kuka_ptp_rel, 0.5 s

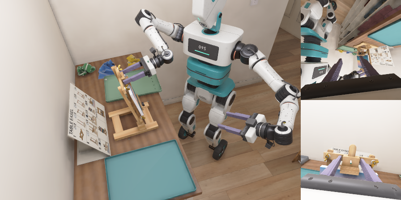R joints 129 18 -122 107 50 -95 117, 614 -197 365, 83 -51 -23, -52 -85 0, 76. L joints 62 62 -48 60 -41 106 -74, 465 329 236, -10 -92 -38, 98 -1 -22, 70. Torso joints 386. Base. Camera 1165 546 1042, -51 -52 -69, -65 75 -9

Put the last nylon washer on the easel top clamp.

R: PTP_REL {A1 1.59, A2 -1.14, A3 0.95, A4 2.22, A5 2.35, A6 -2.11, A7 1.34}
